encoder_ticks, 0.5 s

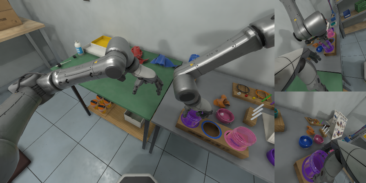R joints 104 52 -124 122 -96 82 -5, 430 -279 97, 0 0 -100, 0 -100 0, 69, tips 12 9 134, 26 95 136, 7 94 135, -12 47 60. L joints 61 36 -52 126 74 -73 9, 495 -45 192, 0 0 -100, -9 100 0, 96, tips 9 5 134, 26 -107 135, 7 -107 136, -11 -43 71. Torso joints 730. Base. Camera 135 -1 606, 66 0 -75, 0 -100 0
3231,2638,634,3433,959,2977,1995,69,12,9,134,26,95,136,7,94,135,-12,47,60,2746,2460,1453,3482,2886,1214,2152,96,9,5,134,26,-107,135,7,-107,136,-11,-43,71,730,0,0,2048

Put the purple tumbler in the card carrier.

3230,2638,635,3430,962,2977,1996,71,12,8,134,26,96,136,7,95,135,-12,46,61,2746,2460,1453,3482,2886,1214,2152,96,10,5,134,26,-107,135,7,-107,136,-11,-43,71,730,0,0,2048
